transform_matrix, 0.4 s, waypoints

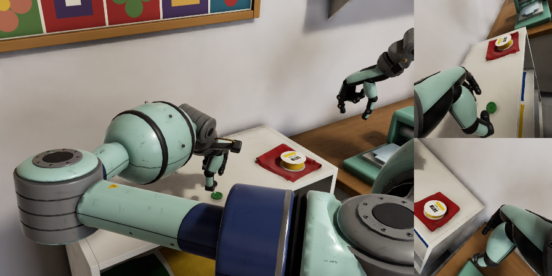R 529 -332 129, -1 0 -100, 96 29 -1, 28, tips 15 17 124, 15 76 126, 6 44 74, -10 41 66. L 544 85 47, 0 0 -100, -65 76 0, 23, tips 16 -20 106, 16 -73 108, 6 -43 74, -10 -40 66. Camera -82 498 566, 75 -46 -48, -52 -85 0
right matrix: -0.286 0.958 -0.009 0.529 0.958 0.286 -0.002 -0.332 0.001 -0.009 -1.000 0.129; gripper: 0.028; thumb: 0.015 0.017 0.124; index: 0.015 0.076 0.126; middle: 0.006 0.044 0.074; ring: -0.010 0.041 0.066
left matrix: -0.762 -0.648 -0.004 0.544 -0.648 0.762 0.002 0.085 0.002 0.004 -1.000 0.047; gripper: 0.023; thumb: 0.016 -0.020 0.106; index: 0.016 -0.073 0.108; middle: 0.006 -0.043 0.074; ring: -0.010 -0.040 0.066

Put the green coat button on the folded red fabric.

right index: 0.015 0.076 0.125; middle: 0.006 0.043 0.074; ring: -0.010 0.040 0.065
left matrix: -0.762 -0.648 -0.004 0.548 -0.648 0.762 0.003 0.081 0.001 0.005 -1.000 -0.007; gripper: 0.024; thumb: 0.016 -0.021 0.106; middle: 0.007 -0.044 0.074; ring: -0.010 -0.040 0.067
